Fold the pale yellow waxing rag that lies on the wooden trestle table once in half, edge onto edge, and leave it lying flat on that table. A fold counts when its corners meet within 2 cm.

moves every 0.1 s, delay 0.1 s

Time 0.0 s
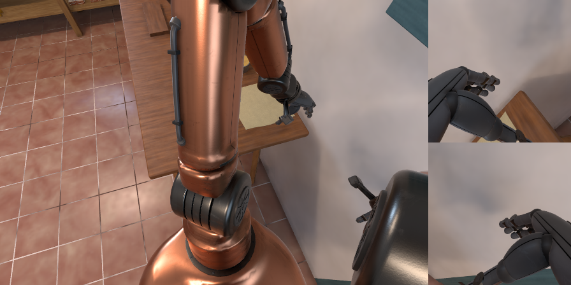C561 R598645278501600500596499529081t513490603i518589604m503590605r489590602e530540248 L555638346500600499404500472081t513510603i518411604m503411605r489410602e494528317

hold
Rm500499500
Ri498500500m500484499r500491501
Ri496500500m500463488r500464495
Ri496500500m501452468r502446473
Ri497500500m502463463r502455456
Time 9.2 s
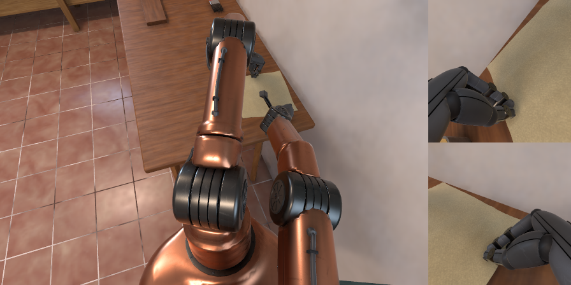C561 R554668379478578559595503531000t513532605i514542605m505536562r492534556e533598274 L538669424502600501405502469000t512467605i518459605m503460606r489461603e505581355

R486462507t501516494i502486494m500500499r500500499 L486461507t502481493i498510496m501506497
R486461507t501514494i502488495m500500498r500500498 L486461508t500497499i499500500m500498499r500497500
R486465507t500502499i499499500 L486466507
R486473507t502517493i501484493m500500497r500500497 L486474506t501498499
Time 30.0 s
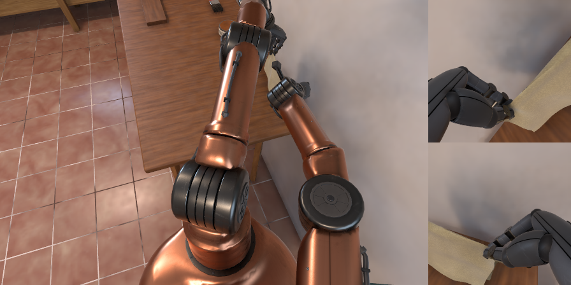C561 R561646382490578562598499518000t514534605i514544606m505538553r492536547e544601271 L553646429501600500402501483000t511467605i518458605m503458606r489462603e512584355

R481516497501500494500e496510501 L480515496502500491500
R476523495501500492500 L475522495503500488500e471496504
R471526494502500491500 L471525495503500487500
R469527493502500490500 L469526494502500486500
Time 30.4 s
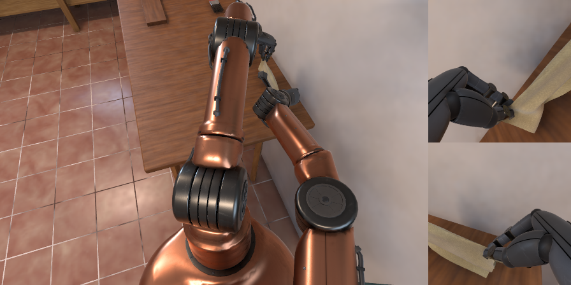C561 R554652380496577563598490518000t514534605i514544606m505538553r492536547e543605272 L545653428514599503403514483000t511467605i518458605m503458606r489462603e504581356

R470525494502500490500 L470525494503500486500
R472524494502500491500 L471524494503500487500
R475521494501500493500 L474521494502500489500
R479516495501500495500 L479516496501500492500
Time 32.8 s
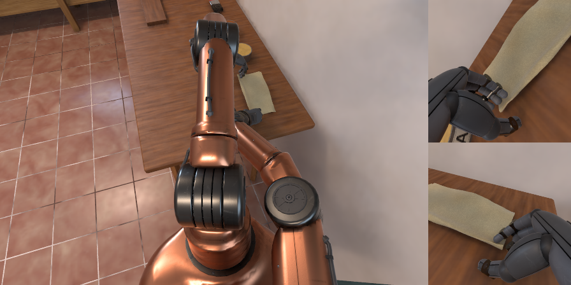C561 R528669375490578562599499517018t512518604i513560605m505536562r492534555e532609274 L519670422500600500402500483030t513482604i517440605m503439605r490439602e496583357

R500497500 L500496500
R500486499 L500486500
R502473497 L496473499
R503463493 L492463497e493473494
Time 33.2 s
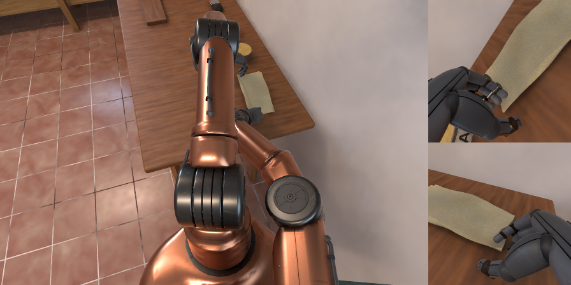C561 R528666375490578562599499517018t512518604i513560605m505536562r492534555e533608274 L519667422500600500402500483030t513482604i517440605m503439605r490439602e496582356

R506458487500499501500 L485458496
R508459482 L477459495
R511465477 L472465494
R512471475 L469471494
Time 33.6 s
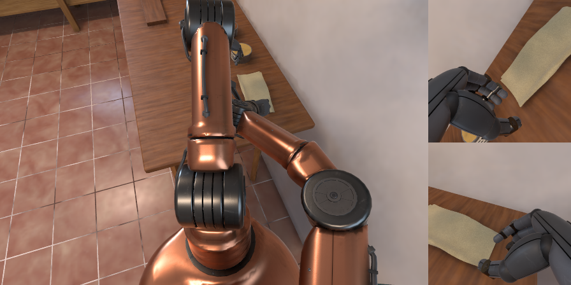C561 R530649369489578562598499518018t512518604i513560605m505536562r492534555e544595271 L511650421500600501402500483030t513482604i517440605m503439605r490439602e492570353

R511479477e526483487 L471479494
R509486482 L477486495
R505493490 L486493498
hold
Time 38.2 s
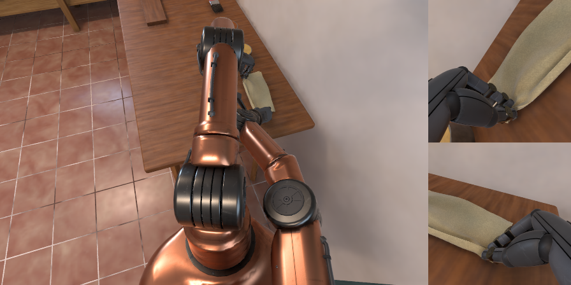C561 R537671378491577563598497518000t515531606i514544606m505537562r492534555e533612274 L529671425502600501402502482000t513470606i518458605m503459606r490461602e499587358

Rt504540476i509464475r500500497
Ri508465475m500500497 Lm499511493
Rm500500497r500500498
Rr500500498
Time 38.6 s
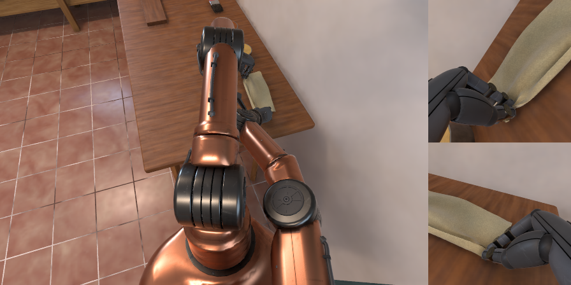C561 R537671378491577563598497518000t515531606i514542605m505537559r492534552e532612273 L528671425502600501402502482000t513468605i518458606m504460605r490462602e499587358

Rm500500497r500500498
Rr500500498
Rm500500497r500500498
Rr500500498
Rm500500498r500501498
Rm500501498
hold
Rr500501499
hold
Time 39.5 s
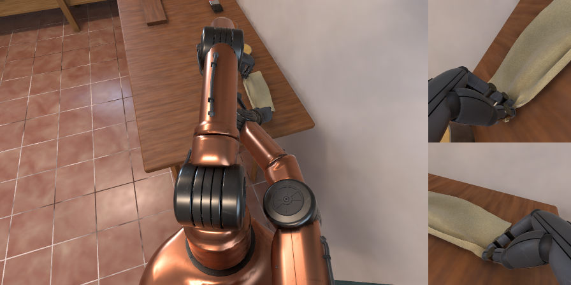C561 R537671378491577563598497518000t514530606i514541605m505538553r492535548e532612273 L528671424502600501402502482000t513467605i518458606m504460605r490462602e499587358

R500499499 L500498500
R500492499r500501499 L500491500
R501481500t504540477i507467477 L501481500t506461476
R502470500t503533483i506473484 L502470500
R504462499t501526489i504480490m500501499 L504463499
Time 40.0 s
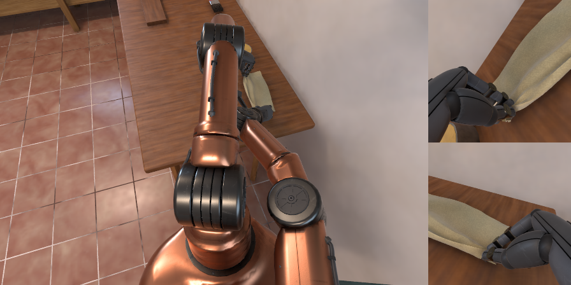C561 R538667378491578562598497518000t514531606i514541605m505538552r492536547e534609273 L529667424502600501402502482000t512467605i518458606m504460605r490462602e500584357

R507459499t501523491i503482492 L508459499
R513461499e518480496 L513460499
R520464499m500500501 L520464499
R527471499t501525491i503481491m500499501 L526472498
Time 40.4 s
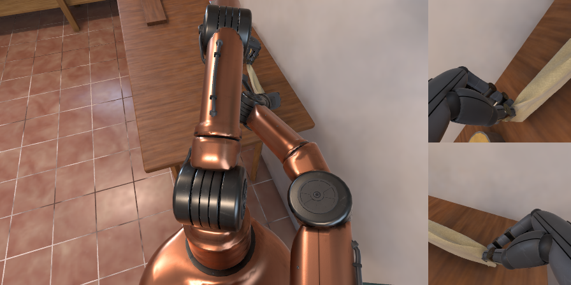C561 R541650378491578562598497518000t514530606i515542605m505539552r492536546e541598272 L532651424502600501402502482000t512467605i518458606m504460605r490462602e502573354

R532481499 L532482498
R535490499 L535490499
R535496499 L535496499
R531500499 L530499499
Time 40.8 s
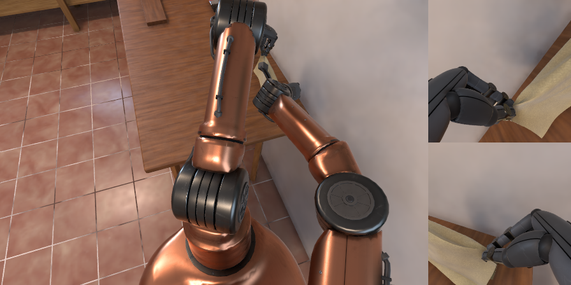C561 R554641377491578562598497518000t514531606i515542605m505538553r492536546e549594269 L545642424502600501402502482000t512467605i518458606m504460605r490462602e508570352

R523501499 L523501499
R514501499t501524490 L515501499
R506500499
hold
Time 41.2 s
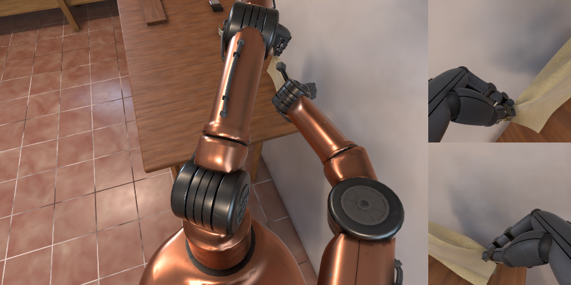C561 R565642377491578562598497518000t514531606i515542605m505538553r492536546e553594268 L556642423502600501402502482000t512467605i518458606m504460605r490462602e513572351

hold
hold
hold
hold
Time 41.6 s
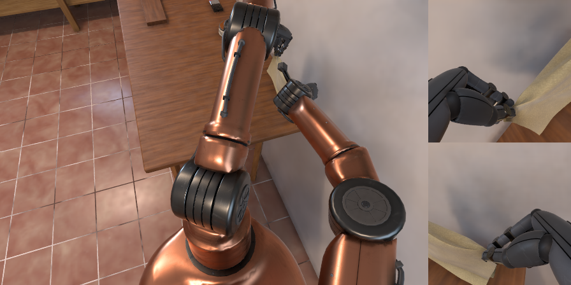C561 R565642377491578562598497518000t514531606i515542605m505538553r492536546e554594268 L556642423502600501402502482000t512467605i518458606m504460605r490462602e514572351

hold
hold
R497503497 L497505497500500499500e493497500
R493506493500500499500 L493512494500500498500
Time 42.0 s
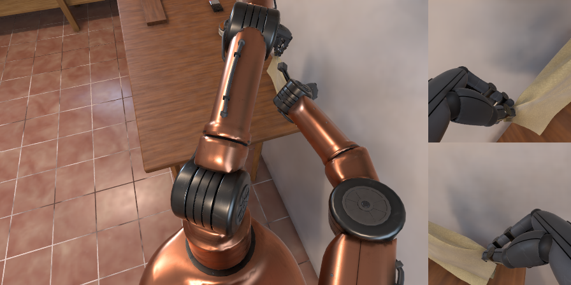C561 R565641377491578562598497518000t514531606i515542605m505538553r492536546e554594268 L556642423502600501402502482000t512467605i518458606m504460605r490462602e514572351

R486507491501500497500 L486516491501500496500
R479508490501500495500 L479518490501500494500
R473507489501500495500 L472517489501500492500
R469507489501500495500 L469514489502500491500
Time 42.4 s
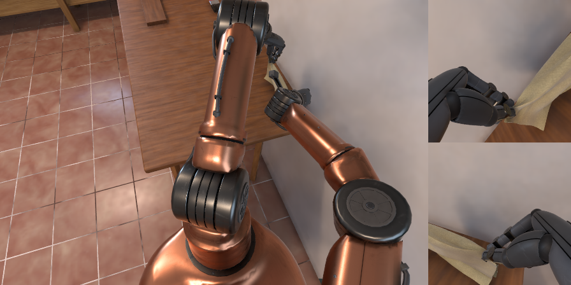C561 R559645373494577563598493518000t514531606i515542605m505538553r492536546e555593267 L550649420508600501402508482000t512467605i518458606m504460605r490462602e507570352

R467508490501500495500 L467511490502500492500
R467509492500500495500e487506506 L466509492501500493500
R466511493500500495500e483508508 L466507493501500493500
R467513494501500495500 L467506494501500493500
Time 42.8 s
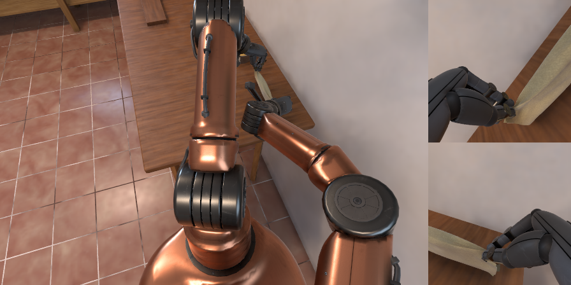C561 R546648369500577564597485518000t514531606i515542605m505538553r492536546e551593269 L537654416520598504404520482000t512467605i518458606m504460605r490462602e496568352

R470515494501500496500 L469506494501501494500
R475516495501500497500 L474507494501501495500
R485510497500500498500 L485504496500500496500
R495503499500500499500
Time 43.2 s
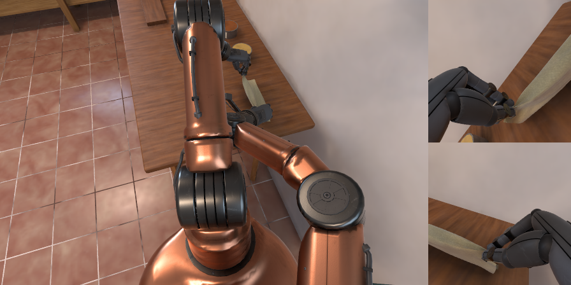C561 R533655367505576565596478518000t514531606i515542605m505538553r492536546e543597272 L524657413529596506406530483000t512467605i518458606m504460605r490462602e488570353

L500499500500500500500
hold
R499501499 L498501500
R490510497500500497500 L490509498501500496500
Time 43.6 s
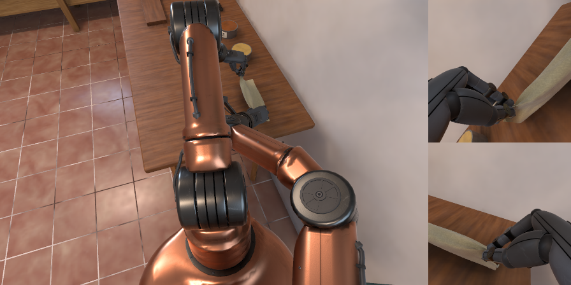C561 R531656367506576565596478518000t514531606i515542605m505538553r492536546e541598272 L522657413530595505407531483000t512467605i518458606m504460605r490462602e486571353

R481520496501500495500 L481517496502500492500
R478524496501500494500 L477522496502500491500
R481523496501500494500 L480522496502500492500e479527504
R486519497501500496500 L486518497501500494500
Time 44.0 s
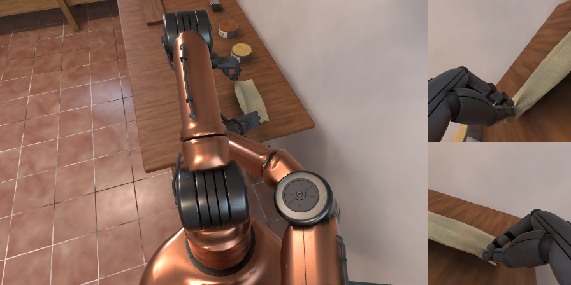C561 R525663366510575566594472517000t514531606i515542605m505538553r492536546e535603274 L516663412539592507410540483000t512467605i518458606m504459605r490462602e481578354

R490514497501500497500 L489513497500500496500
R495507498 L495507498500500498500
R498502499
hold
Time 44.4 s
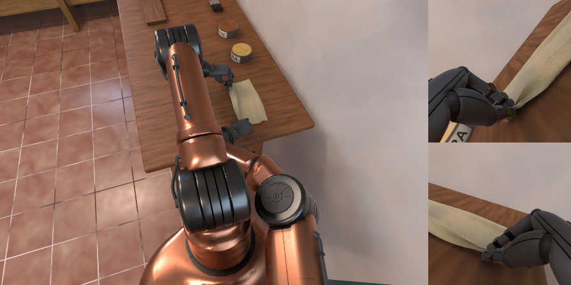C561 R521669365514573566593467517000t514531606i515542605m505538553r492536546e529608274 L512669411545589508413546484000t512467605i518458606m504459605r490462602e476585355

hold
hold
R499499500500500501500i503481491 L499499500500500501500t506462477
R498499500500500502500t500515494i501489495m500500502r500499502 L498499499500500503500t504473486i498514493m500504497r499495501
R497499499499500504500t499500498i499505500m500500505r500497505 L497499499499500506500t501496496i499496499m500490500r499488501
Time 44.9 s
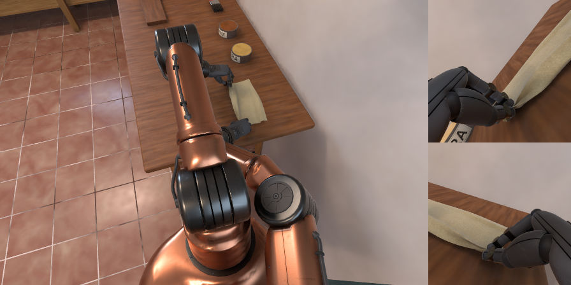C561 R520669365513574566593468517000t513531606i514542605m505538553r492536546e529608274 L511669411544589508412545484000t512467605i518458606m503459605r490462602e476585355

R496497499499500506500t500489499i499516500m500498507r500498505 L497497499498500508500t500513499i499485500m500484500r499481501
R496494499499500507500t500486499i499518500m500499507r500498506 L497494499498500511500t501516500i500483500r500483499
R496493499498500509500t500486499i499516499m500499504r500500505 L496493499498500513500t500518501i500483499m500486500r501488499
R494493498498500510500t499494500i499507500 L495492499497500515500t500509501i500492500m500493500
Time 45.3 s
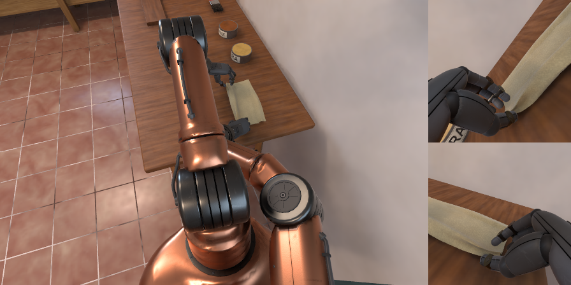C561 R518667364506576565596477518012t513522605i513557605m505536560r492534553e531606274 L509668411531595506407532483020t513477604i518444606m503445605r489443603e479580354

R492494498498500510500m500500502 L493493499497500516500t500502500i500498500
R493499498498500510500 L493497499498500515500
R494504499498500509500i500499500 L494503499498500513500
R494508499499500506500 L495507499498500509500i500501500
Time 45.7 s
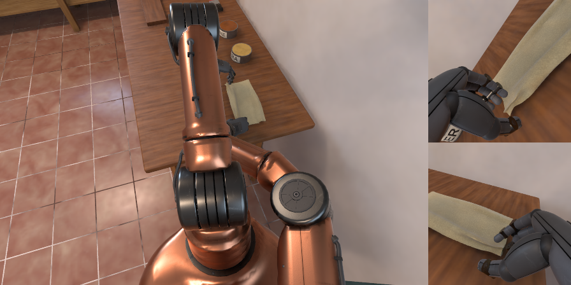C561 R515666364494577563598492518018t512518605i512561605m506536562r492534555e534603274 L506667410509600502402509482030t513482604i518439605m503439605r490440602e485572353

R496510499 L497510499499500505500
R497509499500500501500e495502501 L498510500
R499505500e495497501 L500506500
R501496500 L500496500
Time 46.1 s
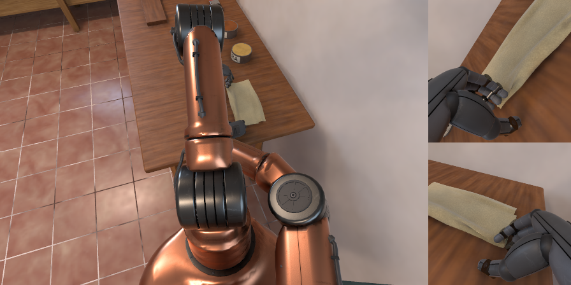C561 R513670364491578563598496518018t512518605i512561605m506536562r492534555e534605274 L504671410502600501402503482030t513482604i518440605m503439605r490440602e488573354

R501487499 L500486499
R502474496 L497473499
R503463493 L491463498
R506458487 L483458496e492473487
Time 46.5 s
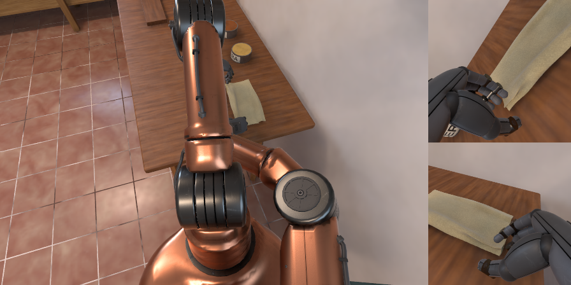C561 R514662362491577563598496518018t512518605i512561605m506536562r492534555e535600274 L503663410503600501402503482030t513482604i518440605m503439605r490440602e488569352

R509459482 L477459494
R511464478 L472464494
R512470475 L469471494
R510479477e523483488 L472479494
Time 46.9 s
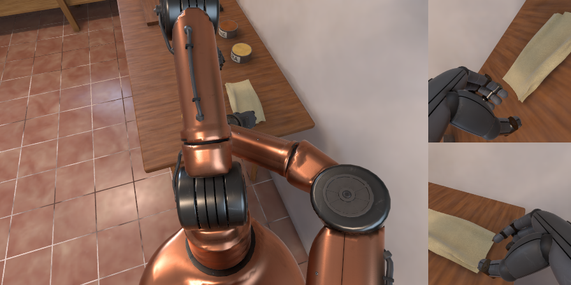C561 R518646354492577563598496518018t512518605i512561605m506536562r492534555e545586270 L493646408503600501402503482030t513482604i518440605m503439605r490440602e484558347

R508486482 L477486495
R505493490 L487493498
hold
R500500500
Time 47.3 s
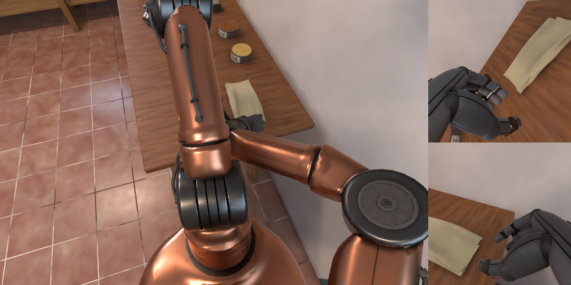C561 R521641348492577563598496518018t512518605i512561605m506536562r492534555e552581266 L485641406503600501402503482030t513482604i518440605m503439605r490440602e481556345

hold
R500501501 L501500500
R499505504500499500500 L507505500500499500500
R499511509500498501500 L514511502500498500500
R499518515500498501500 L523518503499497501500
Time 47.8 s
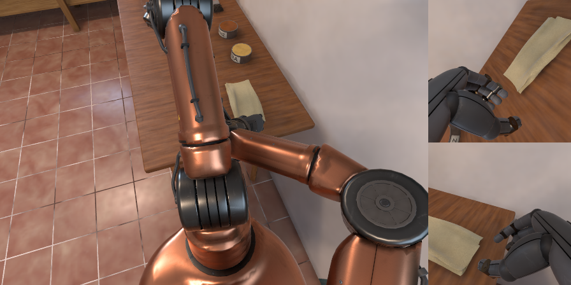C561 R521642349491578562598496518018t512518605i512561605m506536562r492534555e552581267 L486642407503600501402503482030t513482604i518440605m503439605r490440602e481556345

R499523520500497500500 L529523504499497501500
R498525522500496500500 L531525505500497501500
R498525521500497501500 L531525505500497501500
R499524520500497501500 L530524504500497500500
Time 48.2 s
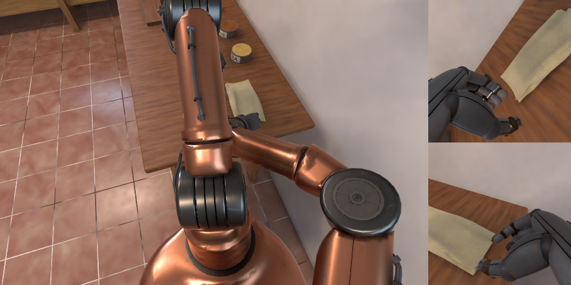C561 R520651357488578562597497523018t512518605i512561605m506536562r492534555e548589269 L497652408501600500403501477030t513482604i518440605m503439605r490440602e486559348

R499521518500497501500 L527521504501497500500
R499516513 L520516503501498501500e505508504
R500512508500499500500 L515512502
R502515504 L509515501500499500500
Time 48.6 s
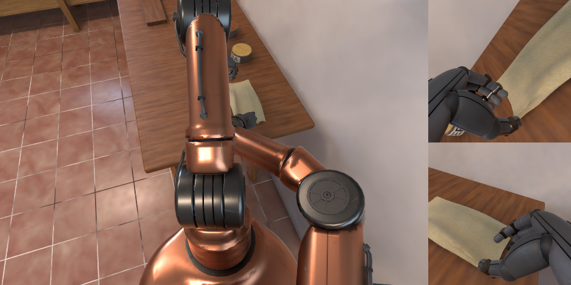C561 R520661364485578561597499526018t512518605i512561605m506536562r492534555e543596272 L509661410500600500404500473030t513482604i518440605m503439605r490440602e490564350

R505519503 L508519502
R507517502 L507516502
R508510502 L508510502
R507505501 L506505502
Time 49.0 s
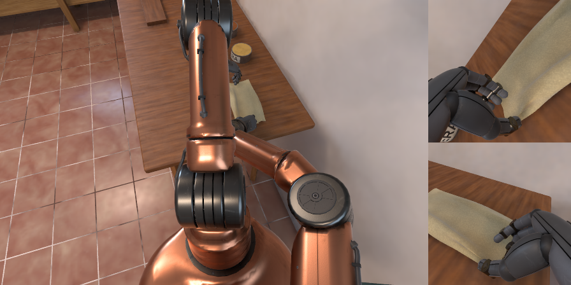C561 R521668366484578561596499527018t512518605i512561605m506536562r492534555e541601272 L513668410500600500404500473030t513482604i518440605m503439605r490440602e492569352

R505503501 L504503501
R502504501 L501505500
R500506500 L500507500
R499505499 L500505500
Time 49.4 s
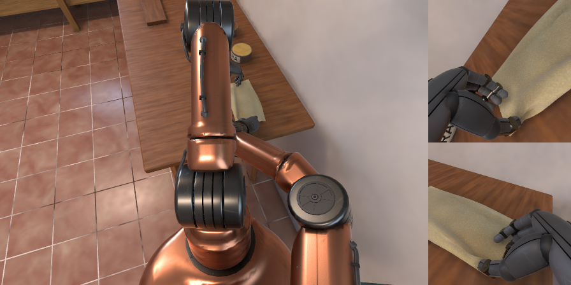C561 R524670367484578561596499527018t512518605i512561605m506536562r492534555e542603272 L515671411500600500404500473030t513482604i518440605m503439605r490440602e493571353

hold
hold
R501503500t499494499i500506500 L500503500t500506500i500493500m500493501r500494500
R502503501t499484499i500515500 Lt500510500i500489500m500490501r500492500
R503503501t498482499i500517500 L501503500t500511500i500488500m500488501
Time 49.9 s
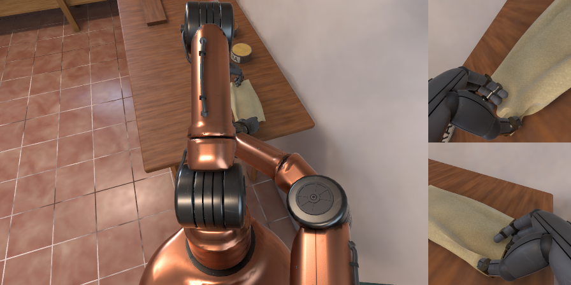C561 R524671367484578561596499527018t514518605i513561605m506536562r492534555e542603272 L515671412501600501404501473030t513482604i518440605m503440605r490439602e493572354

R503503501t498484499i500516499 L502503500t500507500i500490500m500489501
R503503501t498489499i499510499 Lt500501500i500493500
R503503501 L502503500t500498500m500494501
R502502500t498496500 Li500498500
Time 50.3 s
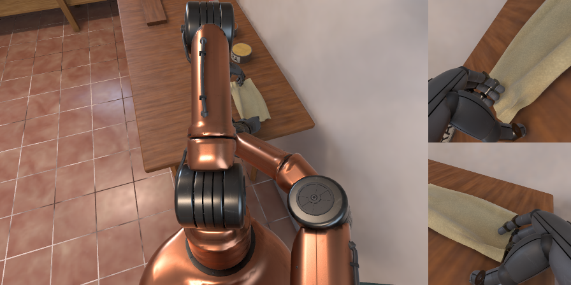C561 R525671368484578561596499527044t514501604i513579605m506536563r492534555e542604272 L515671412501600501404501473050t513492604i518428605m503430605r490432602e493572354

R502502500t497499500i499499500e504505498 Li500500499
R503502501t497502500i499498500e503503498 Li500501500m500497501
R503502501t497504500i499496500e502501498 Li500502500
R502502501500500500500t498506500i499496500 Li500504500
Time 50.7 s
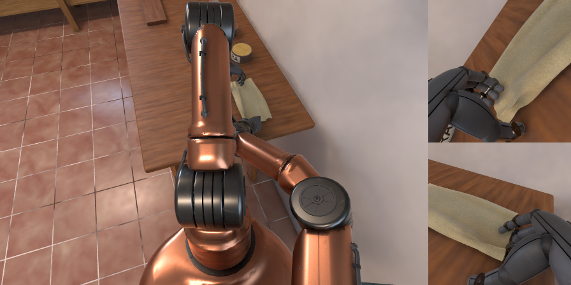C561 R526671368484578561596499527048t513497604i513579605m506536563r492534555e543604272 L516671412501600501404501472049t513490604i518428605m503430605r490432602e493572354

Rt498507500i499496500 Li500504500m500498501
Rt498507500i500496500 Lm500498502
Rt498507500i500496500 Li500503501m500499502
R500501500t499509501i500491501 L500501500t500495500i500506500m500503501r500505500
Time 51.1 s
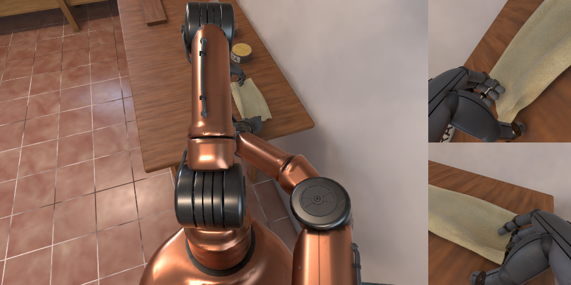C561 R527671368484577561596499527041t513502604i513575605m506536563r492534555e543605272 L516671412501600501404501472046t513490604i517431605m503430605r490432602e493572354

R500493500t500521499i501478498m500500498r500500498 L500493499i500505500m500505500
R500484499t502533494i503466493m500500497 L499483499i500505500m500505500r500505500
R502479493t504538489i505464487r500500497 L495472495t500496500i500504500m500506500r500504500
R504480484t503531488i504472488m500500497 L491466488t500499500i500501500m500503500r500504500
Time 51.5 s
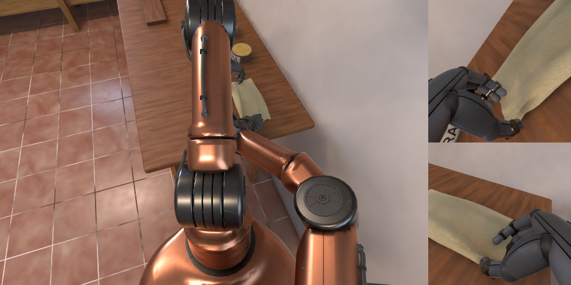C561 R527667367484578561596499527003t514527602i514549602m506536560r492534554e544602271 L515666411500600500404501473037t513485604i517437605m503435605r490437602e493569352

R507480473t498486504i497517506m500500502r500500502 L483464480t500491498i500505499m500503499r500505500
R509479464m500500502 L477465474t500498500i500501500m500502500r500501500
R509482462t499484504i498518505 L475472473t500490498i500506499m500504499
R508487465m500500502e526484484 L478481475t500502500i500499500m500499500
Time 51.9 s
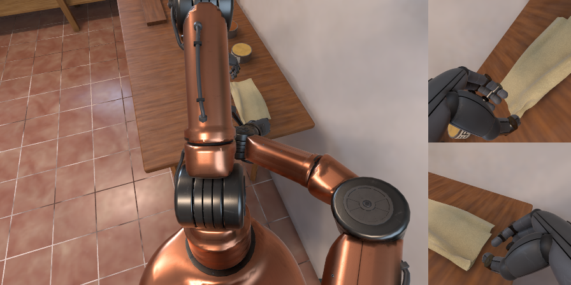C561 R530658355484577561596499527010t513524603i513556605m506536561r492534555e555592267 L507652402500600501404500473028t513480604i517440605m503439605r490441602e490555345

R506493474 L484490482t500493499i500504500m500502500
R504497484 L490495489t500504501i500497501m500500501
R502499492 L495498494
hold
